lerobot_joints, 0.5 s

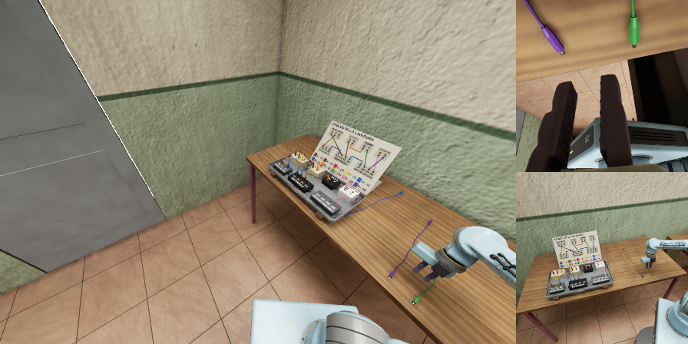R joints 107 79 85 113 146 -107 93, 274 -362 95, -14 23 -96, -83 -56 -2, 20. Torso joints 583. Base. Camera 24 190 740, 76 5 -65, 6 -100 0
{"j1.pos": 107.3, "j2.pos": 79.3, "j3.pos": 84.6, "j4.pos": 112.8, "j5.pos": 145.7, "j6.pos": -106.8, "j7.pos": 92.7, "grip.pos": 28, "t1.pos": 582.7, "forward.pos": 0.0, "left.pos": 0.0, "turn_left.pos": 0.0}

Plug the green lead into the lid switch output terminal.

{"j1.pos": 107.9, "j2.pos": 82.1, "j3.pos": 78.1, "j4.pos": 103.0, "j5.pos": 151.6, "j6.pos": -112.4, "j7.pos": 87.5, "grip.pos": 28, "t1.pos": 581.7, "forward.pos": 0.0, "left.pos": 0.0, "turn_left.pos": 0.0}
